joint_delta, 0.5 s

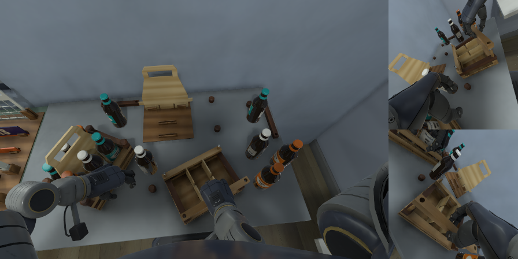R joints -20 -49 -35 130 -56 -59 28, 197 -80 125, 11 -23 -97, 92 39 1, 15, tips 15 32 124, 24 62 126, 7 62 125, -10 43 56, -22 41 51. L joints -55 -58 47 128 64 -54 -44, 249 203 133, -1 0 -100, -58 81 0, 41, tips 15 -19 124, 24 -75 125, 6 -74 125, -10 -40 66, -21 -39 59. Torso joints 710. Base. Head -6 60. Camera 96 -6 735, 50 -5 -87, -10 -99 0

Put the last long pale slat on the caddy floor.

R497498511489499514511485t501514496i499492498m500494498r500500500l501499501 L500500500500500500500501t500500500i500499500m500500500r500500500l500500500 B500500500 E500500
